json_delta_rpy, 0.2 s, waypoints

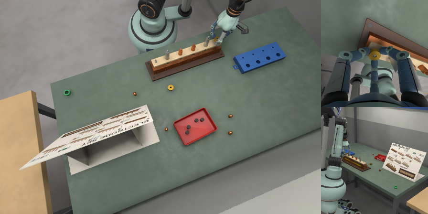R 209 287 93, 1 -10 -99, 7 -99 10, 27, tips 0 -21 147, 19 11 146, -20 11 146. Base. Camera 717 -91 760, -30 4 -95, 19 98 -2

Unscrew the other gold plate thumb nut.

{"arm": {"position": {"x": -0.3, "y": -0.4, "z": 0.3}, "rotation": {"roll": 0.3, "pitch": 2.4, "yaw": 24.1}, "grip": 0.17, "thumb": {"thumb_x": 0.0, "thumb_y": 2.4, "thumb_z": -1.1}, "index": {"index_x": -3.1, "index_y": -2.4, "index_z": -1.0}, "middle": {"middle_x": 2.5, "middle_y": -1.5, "middle_z": -1.0}}, "base": {"forward": 0.1, "left": 0.1, "turn_left": 0.0}}
